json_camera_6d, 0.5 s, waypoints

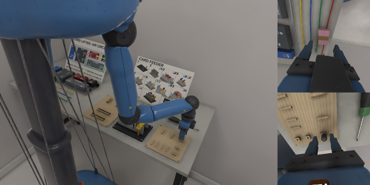R 246 235 1089, -5 82 57, 51 -47 72, 40. L -685 -97 1348, -5 82 57, -51 47 -73, 72. Base. Camera 855, 5 -82 -57
{"right": {"position": [0.246, 0.235, 1.089], "rotation": [-0.861, -0.326, 0.389, 0.505, -0.469, 0.725], "gripper": 0.040}, "left": {"position": [-0.685, -0.097, 1.348], "rotation": [0.861, 0.325, -0.390, -0.505, 0.468, -0.725], "gripper": 0.072}, "base": [0.000, 0.000, 0.000]}

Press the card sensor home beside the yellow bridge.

{"right": {"position": [0.245, 0.249, 1.100], "rotation": [-0.862, -0.323, 0.391, 0.505, -0.468, 0.725], "gripper": 0.040}, "left": {"position": [-0.683, -0.098, 1.348], "rotation": [0.860, 0.329, -0.389, -0.507, 0.466, -0.725], "gripper": 0.072}, "base": [0.000, 0.000, 0.000]}
